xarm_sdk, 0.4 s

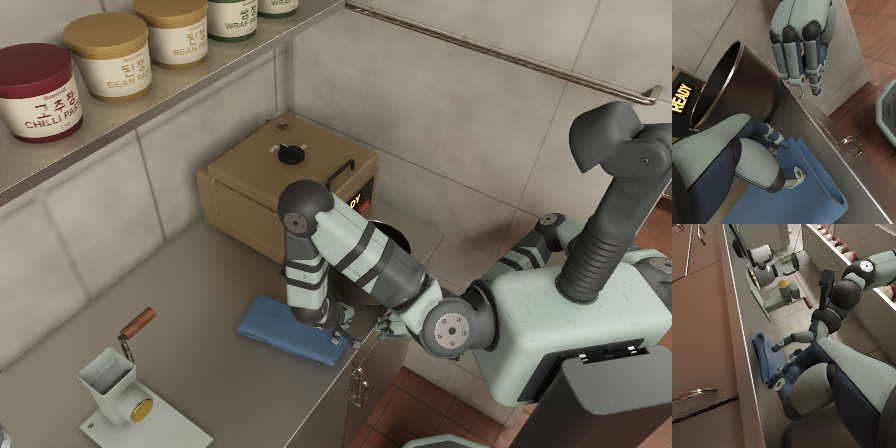R 247 238 48, 28 48 -83, -6 87 49, 0, tips 18 37 68, 14 40 104, 5 37 63, -8 34 56. L 268 330 45, -7 5 -100, -79 61 9, 19, tips 13 -18 104, 12 -61 105, 5 -37 62, -8 -33 55. Camera -389 519 1086, 69 -17 -71, -19 -98 5
right.set_servo_cartesian([247.1, 238.1, 48.5, 149.5, 16.0, 174.7])
right.set_gripper_position(0)
right.move_thumb(17.5, 37.2, 67.6)
right.move_index(14.5, 39.9, 104.5)
right.move_middle(4.9, 37.0, 62.9)
right.move_ring(-8.5, 33.9, 55.8)
left.set_servo_cartesian([268.1, 329.9, 44.6, 175.0, -0.3, -127.9])
left.set_gripper_position(197)
left.move_thumb(12.7, -17.7, 104.1)
left.move_index(12.5, -61.3, 105.2)
left.move_middle(5.4, -36.5, 61.8)
left.move_ring(-8.2, -33.5, 54.9)

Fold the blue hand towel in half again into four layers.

right.set_servo_cartesian([247.1, 238.0, 48.5, 149.5, 16.0, 174.7])
right.move_thumb(17.5, 37.6, 68.1)
right.move_index(14.5, 39.2, 104.3)
right.move_middle(4.8, 36.6, 63.4)
right.move_ring(-8.2, 33.6, 56.4)
left.set_servo_cartesian([267.7, 328.2, 42.1, 175.0, -0.3, -127.9])
left.set_gripper_position(218)
left.move_thumb(13.1, -17.0, 104.6)
left.move_index(12.9, -62.4, 105.6)
